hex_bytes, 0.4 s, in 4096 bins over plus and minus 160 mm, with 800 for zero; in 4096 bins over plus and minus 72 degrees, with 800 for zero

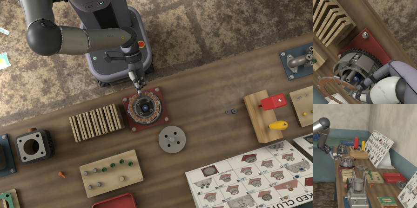R -58 1000 155, 29 -5 -96, 3 100 -5, 0, tips 13 34 105, 15 45 106, 6 37 54, -8 36 48. Base. Camera 1122, 0 99 11, 100 0 0

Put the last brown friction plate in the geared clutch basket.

7FA8057FF8067FE802FFF800800800800800800800800800800800800800800800
